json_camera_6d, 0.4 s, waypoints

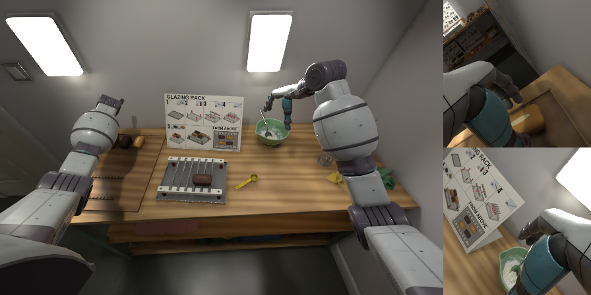R 239 -134 734, 0 68 73, -43 -66 62, 119, tips 21 -14 152, 30 130 154, 6 130 155. L -633 -59 961, 0 68 73, 100 2 -2, 57, tips 21 -19 154, 34 -96 155, 9 -97 155. Base. Camera 726, 0 -68 -73
{"right": {"position": [0.239, -0.134, 0.734], "rotation": [-0.905, 0.309, -0.293, -0.426, -0.661, 0.618], "gripper": 0.119, "thumb": [0.021, -0.014, 0.152], "index": [0.030, 0.130, 0.154], "middle": [0.006, 0.130, 0.155]}, "left": {"position": [-0.633, -0.059, 0.961], "rotation": [0.028, -0.728, 0.685, 1.000, 0.021, -0.019], "gripper": 0.057, "thumb": [0.021, -0.019, 0.154], "index": [0.034, -0.096, 0.155], "middle": [0.009, -0.097, 0.155]}, "base": [0.000, 0.000, 0.000]}

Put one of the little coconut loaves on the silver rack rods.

{"right": {"position": [0.239, -0.134, 0.734], "rotation": [-0.905, 0.309, -0.293, -0.426, -0.661, 0.618], "gripper": 0.119, "thumb": [0.021, -0.013, 0.152], "index": [0.030, 0.130, 0.154], "middle": [0.006, 0.130, 0.155]}, "left": {"position": [-0.635, -0.040, 0.981], "rotation": [0.021, -0.729, 0.684, 1.000, 0.016, -0.013], "gripper": 0.057, "thumb": [0.021, -0.019, 0.154], "index": [0.034, -0.096, 0.155], "middle": [0.009, -0.097, 0.155]}, "base": [0.000, 0.000, 0.000]}
